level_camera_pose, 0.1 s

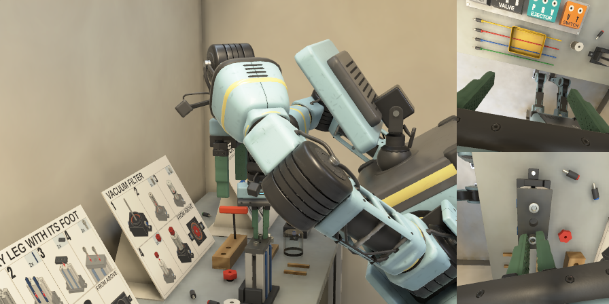R 69 521 1492, -1 100 0, -100 -1 1, 11. L 2 294 1118, 0 100 1, 27 -1 96, 110. Base. Camera 679, 0 21 98, 100 2 0
R517630623499600500400499501011 L501573529500600501527499596110 B500500500

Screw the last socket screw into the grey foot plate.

R517630623499600501401499515026 L501573530
